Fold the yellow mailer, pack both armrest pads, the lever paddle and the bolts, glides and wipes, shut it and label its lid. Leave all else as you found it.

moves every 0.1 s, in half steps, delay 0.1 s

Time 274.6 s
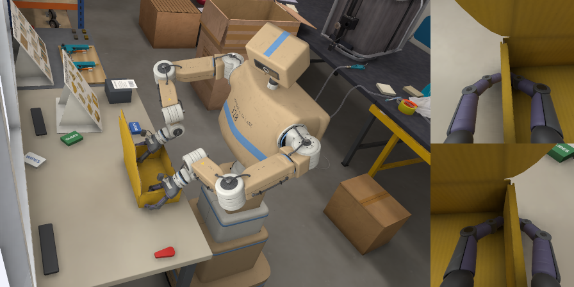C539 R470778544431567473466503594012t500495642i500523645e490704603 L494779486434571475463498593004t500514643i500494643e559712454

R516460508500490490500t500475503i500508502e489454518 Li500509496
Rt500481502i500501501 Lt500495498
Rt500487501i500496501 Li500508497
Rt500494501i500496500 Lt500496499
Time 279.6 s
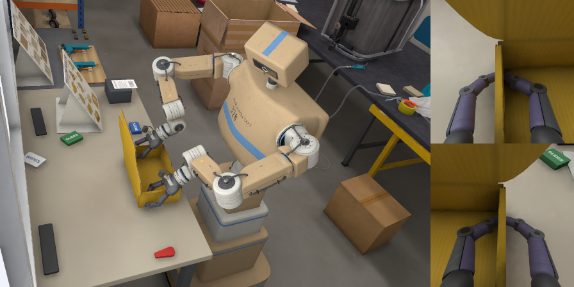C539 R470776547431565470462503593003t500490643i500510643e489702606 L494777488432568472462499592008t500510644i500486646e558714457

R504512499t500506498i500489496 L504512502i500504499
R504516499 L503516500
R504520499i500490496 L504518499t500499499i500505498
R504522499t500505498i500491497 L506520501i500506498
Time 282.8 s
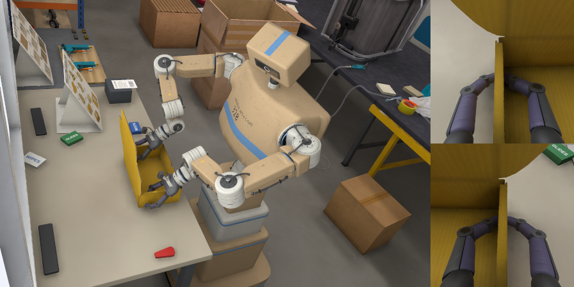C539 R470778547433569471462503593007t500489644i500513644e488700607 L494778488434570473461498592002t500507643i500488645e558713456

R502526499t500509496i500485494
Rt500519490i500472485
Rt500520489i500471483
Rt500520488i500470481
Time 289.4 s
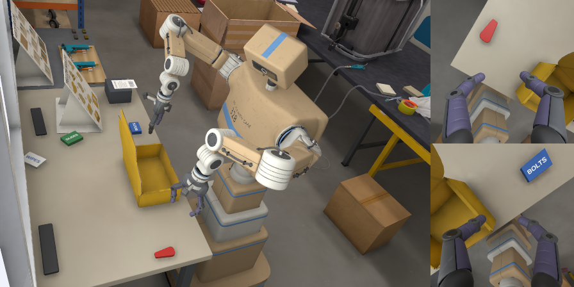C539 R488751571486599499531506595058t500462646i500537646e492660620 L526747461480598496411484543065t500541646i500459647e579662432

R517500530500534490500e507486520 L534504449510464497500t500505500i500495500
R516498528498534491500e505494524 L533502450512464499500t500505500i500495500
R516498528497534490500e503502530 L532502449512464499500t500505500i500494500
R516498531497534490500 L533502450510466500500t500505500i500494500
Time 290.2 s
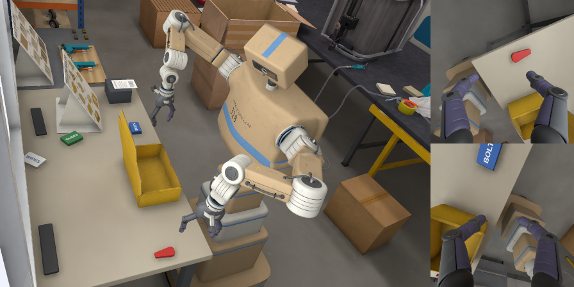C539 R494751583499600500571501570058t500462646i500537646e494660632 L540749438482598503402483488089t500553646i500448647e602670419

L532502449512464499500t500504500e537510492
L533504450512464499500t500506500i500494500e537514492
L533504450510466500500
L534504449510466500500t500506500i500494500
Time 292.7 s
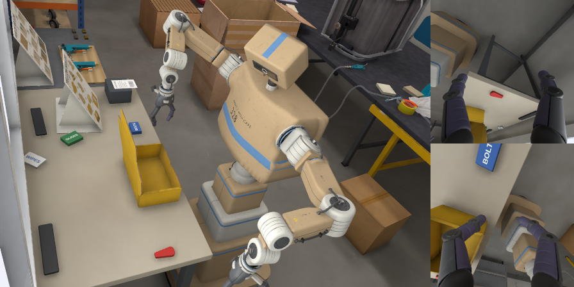C539 R494751583499600500571500570058t500462646i500537646e494660632 L562754399477596514449501414126t500575646i500426647e624680416

B504501488
R501500502 B508502475
B513504462
B517505451
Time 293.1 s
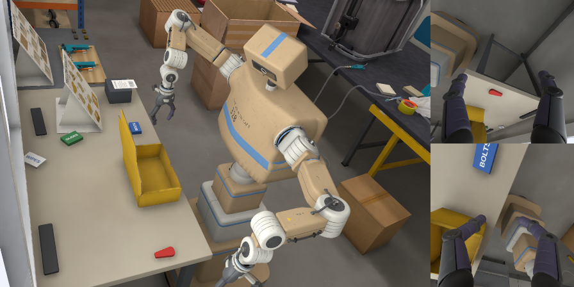C539 R494751586499600501574500567058t500462646i500537646e496660635 L554754400478596515446501416126t500575646i500426647e616680413

B519505442
B522505433
B524506428
B526506425
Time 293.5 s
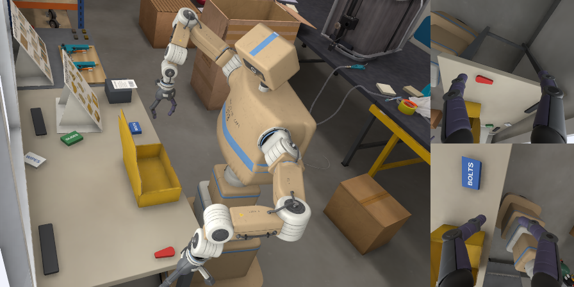C539 R493751595499600501583500556058t500462646i500537646e504660645 L527754403480596518434501424126t500575646i500426647e585679407

B526506425
B524506430
L505494504 B523506432
B520505440
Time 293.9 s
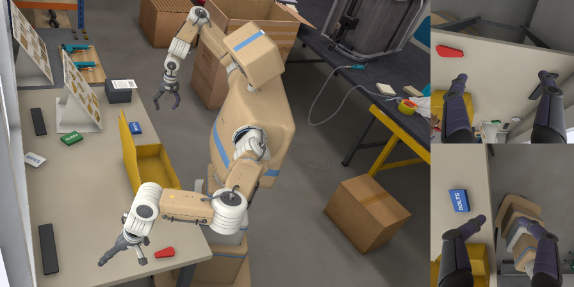C539 R496751610499600501593500536058t500462646i500537646e518660657 L485754415485596522419501441126t500575646i500426647e543679406

B516504450
B513504460
B509503472
B505501486
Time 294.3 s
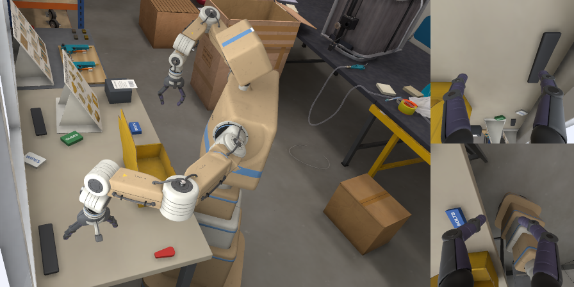C539 R500751621500600501598500519058t500462646i500537646e529660663 L456754431489596524410501456126t500575646i500426647e514680411

hold
hold
hold
R501498502
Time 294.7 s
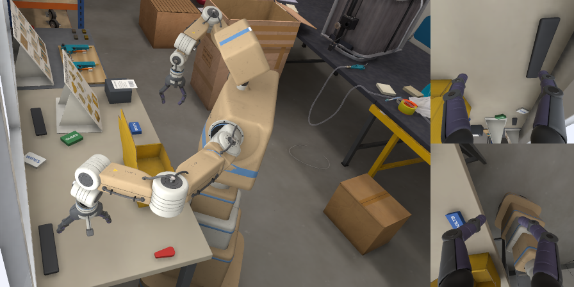C539 R502751624499600501599500516058t500462646i500537646e530660664 L450754435490596525409501459126t500575646i500426647e510680412

hold
hold
L499498498
L479506488
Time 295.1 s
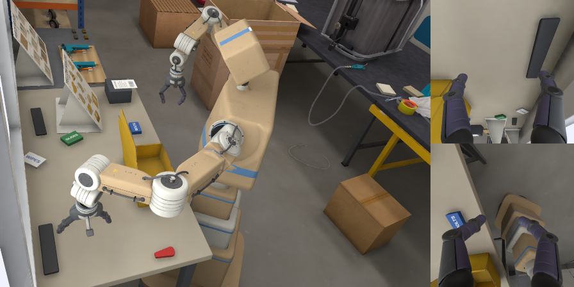C539 R501751624500600501599500516058t500462646i500537646e530660664 L450754435490596525409501459126t500575646i500426647e510680412

L458514477
L452516473
L458512477
L470506487
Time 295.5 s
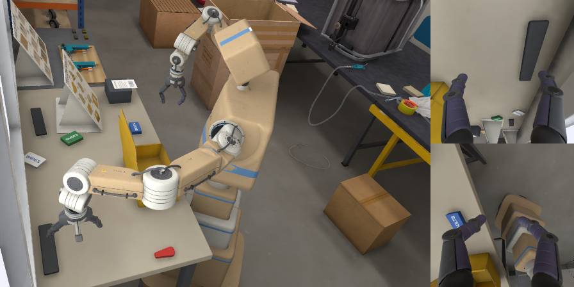C539 R501751624500600501599500516058t500462646i500537646e530660664 L442757431490596525409502460126t500575646i500426647e502679418

L485502494497498502500
L495500496
hold
hold
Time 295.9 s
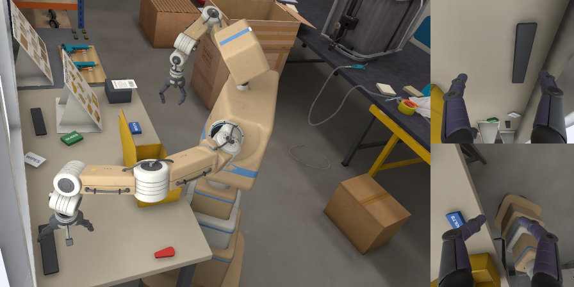C539 R502751624500600501599500516058t500462646i500537646e530660664 L437759429490596524409501459126t500575646i500426647e497679422

hold
L495522504
L488546507
L486554508
L487548510
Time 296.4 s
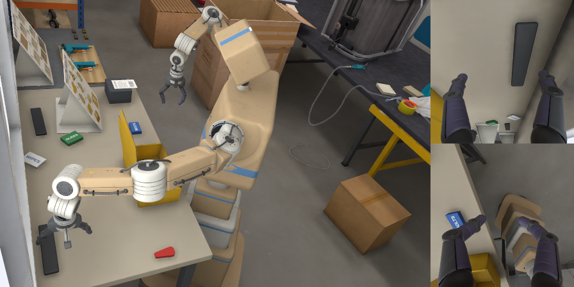C539 R502751624500600501599500516058t500462646i500537646e530660664 L436762429490596524409500459126t500575646i500426647e495682424

L489542508
L489538506
L492534506
L496530508
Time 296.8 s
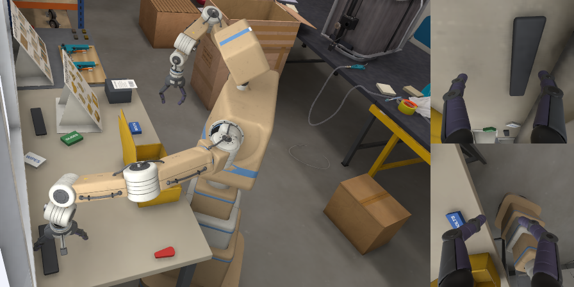C539 R502751624500600501599500516058t500462646i500537646e530660664 L433774430490596524409501459126t500575646i500426647e491688429

L499516506
hold
L504496502
hold
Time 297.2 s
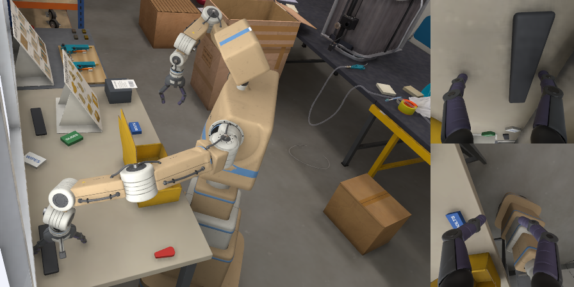C539 R501751624500600501599500516058t500462646i500537646e530660664 L431779431490596524409500459126t500575646i500426647e489691430

hold
Lt500494500i500506500
Lt500488500i500512500
Lt500488500
Lt500490500i500511500
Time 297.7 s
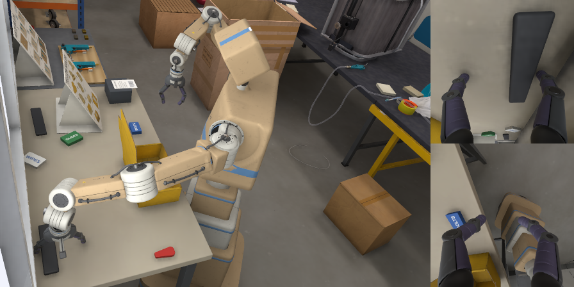C539 R501751624500600501599500516058t500462646i500537646e530660664 L431779431489596524409500459122t500569646i500431647e489691430

Lt500492500i500511500
Lt500493500i500511500
Lt500493500i500512500
Lt500493500i500512500
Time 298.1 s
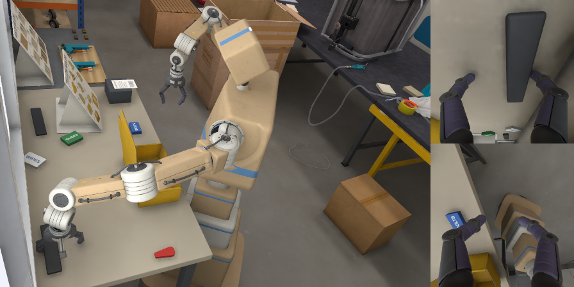C539 R502751624500600501599500516058t500462646i500537646e530660664 L431779431489596524409500459100t500559646i500442647e489691430

Lt500493500i500513500
Lt500493500i500513500
L503496500t500492500i500513500
L504488499t500492500i500513500
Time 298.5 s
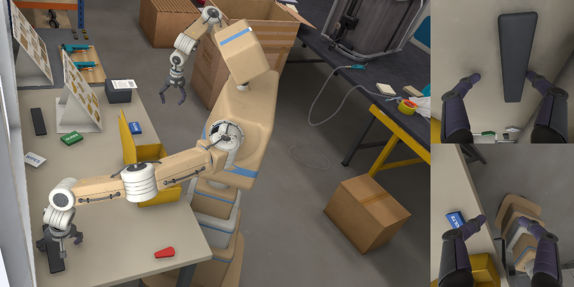C539 R502751624500600501599500516058t500462646i500537646e530660664 L432779431490596524409500459082t500551646i500453646e489691430

L508474497t500492500i500512500
L523452498t500493500i500512500
L540436500t500493500i500512500
L556438501t500489500i500510500
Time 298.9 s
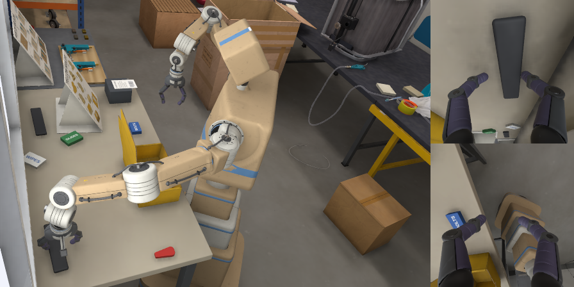C539 R501751624500600501599500516058t500462646i500537646e530660664 L433774430489596524409500459057t500542646i500468646e492687426

L567446500t500488500i500504500
L576456498502502499500t500488500i500503500
L586464498t500495499i500508498
L592468496t500485495i500526490
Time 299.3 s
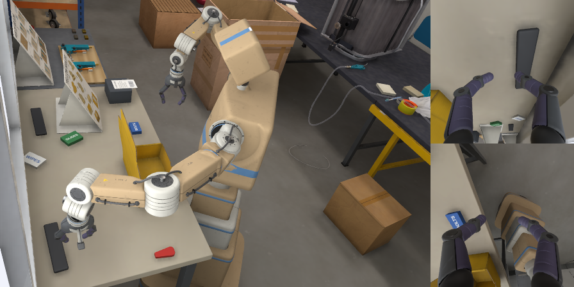C539 R502751624500600501599500516058t500462646i500537646e530660664 L447762430488596524409499459036t500529646i500476646e507683413

L586470495t500496499i500504499
L554482499t500487496i500513495
Lt500504503i500485505
L504498502i500488504
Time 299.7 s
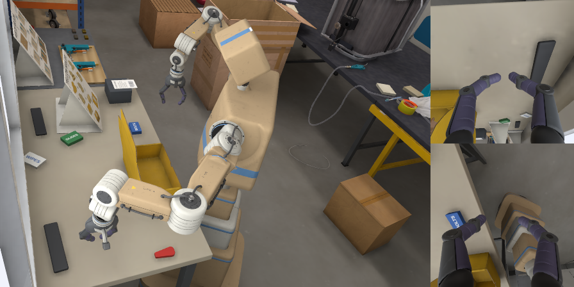C539 R502751624500600501599500516058t500462646i500537646e530660664 L463757428488596524409499459013t500519644i500490643e523686406

hold
L496498501t500507501i500490502
L461506502500498500500t500517500i500482500
L422516503500496500500i500483500e422476539
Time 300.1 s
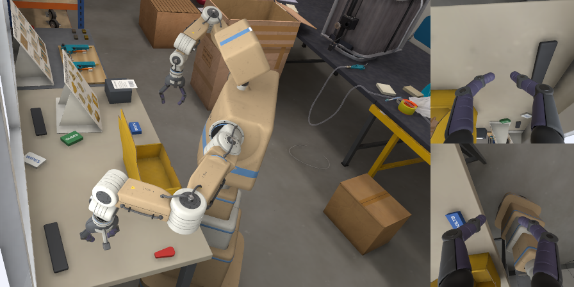C539 R501751624500600501599500516058t500462646i500537646e530660664 L463757428489596524409500459027t500523646i500479646e522686406

L404522505
L401522504498496501500
L415528504
L428534504
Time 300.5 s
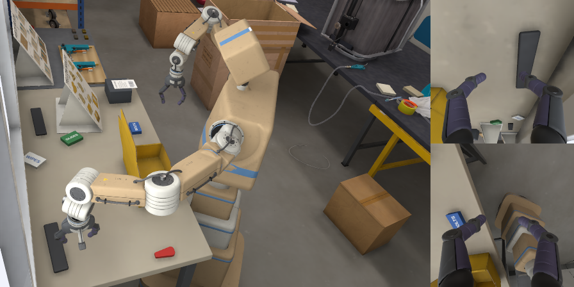C539 R501751624500600501599500516058t500462646i500537646e530660664 L443763429490596525410502457061t500539646i500462646e503682417

L452544506498498504500
L472554509
L484552509
L489544508
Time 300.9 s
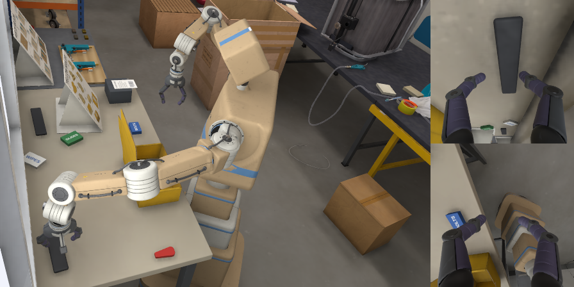C539 R501751624500600501599500516058t500462646i500537646e530660664 L431773430489596524410501456062t500539646i500461646e490688429

L494524505
L501504502
hold
hold
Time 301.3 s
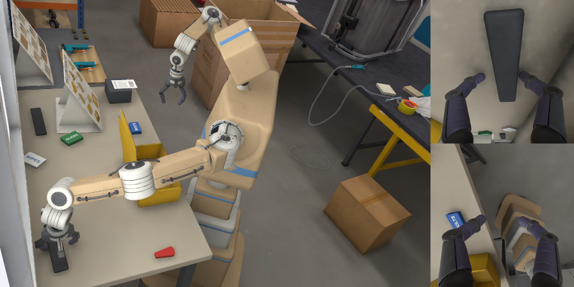C539 R502751624500600501599500516058t500462646i500537646e530660664 L430779431489596524410500456062t500539646i500461646e488692432

Lt500494500i500506501
Lt500495500i500508500
Lt500482497i500526495
L501500502t500472491i500543485
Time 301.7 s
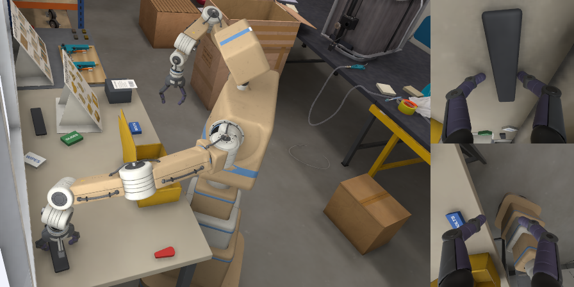C539 R502751624500600501599500516058t500462646i500537646e530660664 L430779431489596524410500456056t500535646i500463646e488692432

L501500502500500500500t500468488i500545480
L504498502t500471490i500537484
Lt500478494i500529490
Lt500478493i500530489
Lt500472489i500539482
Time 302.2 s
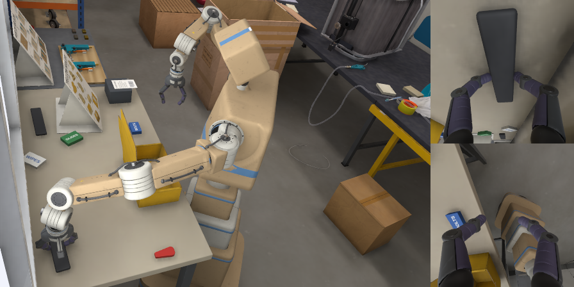C539 R501751624500600501599500516058t500462646i500537646e530660664 L429779431488596524410500456037t500528644i500474645e488692433

L507496502t500471489i500540481
L506486501t500470488i500541480
L509472498
L526450498
L546430501
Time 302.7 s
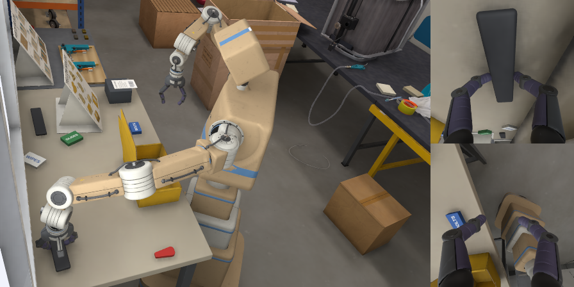C539 R501751624500600501599500516058t500462646i500537646e530660664 L430777431489596524410500456037t500527645i500474645e488690432

L564430502
L577438502
L587446502
L585454504
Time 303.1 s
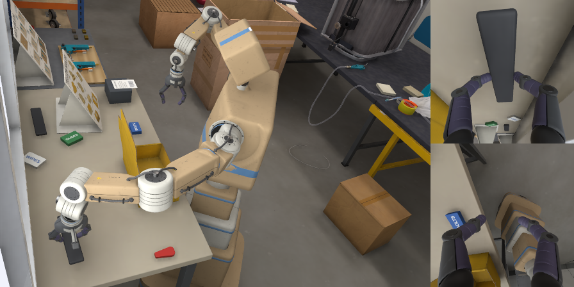C539 R502751624500600501599500516058t500462646i500537646e530660664 L442763430488596523410499456037t500527645i500474645e503683416

L558472501
L521490502
hold
hold
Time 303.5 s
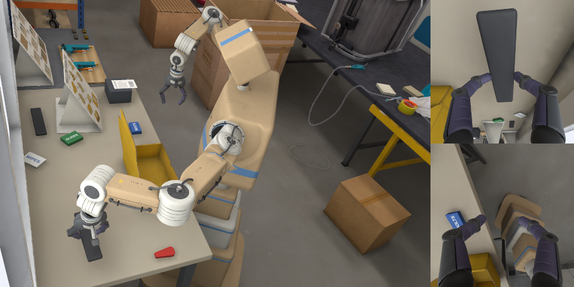C539 R502751624500600501599500516058t500462646i500537646e530660664 L454757430488596524410500456037t500527645i500474645e514683409

hold
B500497507
B500492519
B501487532
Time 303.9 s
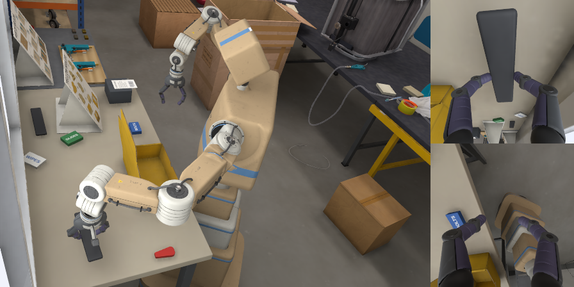C539 R501751623500600501599500517058t500462646i500537646e529660664 L455758430488596524411500455037t500527645i500474645e515683410

B501482543
B502478555
B502474564
L501496502 B502472569
